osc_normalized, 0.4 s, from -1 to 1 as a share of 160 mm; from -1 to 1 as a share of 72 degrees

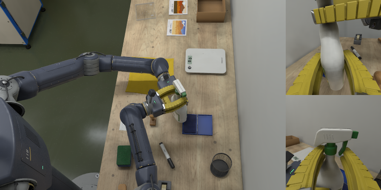R 721 61 1081, 100 3 0, 3 -100 -1, 46. L 711 66 963, 4 -99 -14, -100 -4 -1, 54. Camera 440 -516 2154, 10 51 -85, 93 -35 -10

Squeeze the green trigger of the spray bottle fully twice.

[-0.002, 0.002, 0.001, 0.000, 0.003, -0.003, -0.40, 0.000, 0.000, 0.000, 0.000, 0.000, 0.000, 0.21]
